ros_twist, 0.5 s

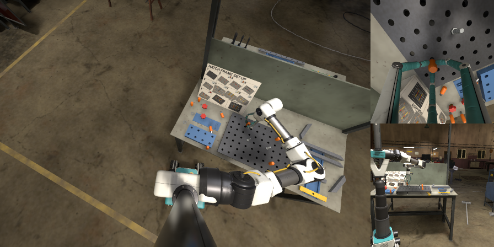R 481 -438 919, -2 9 -100, -23 97 9, 17, tips 0 -14 198, 13 8 199, -14 8 199. Base. Camera 33 -6 1971, 36 4 -93, 11 -99 -1

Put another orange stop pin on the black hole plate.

twist: {linear: {x: -0.001, y: 0.002, z: -0.010}, angular: {x: 0.06, y: -0.09, z: 0.00}}
gripper: {position: 0.027}
thumb: {thumb_x: 0.000, thumb_y: -0.003, thumb_z: 0.001}
index: {index_x: 0.000, index_y: 0.000, index_z: 0.000}
middle: {middle_x: 0.000, middle_y: 0.000, middle_z: 0.000}
cmd_vel: {linear: {x: 0.000, y: 0.000}, angular: {z: 0.000}}
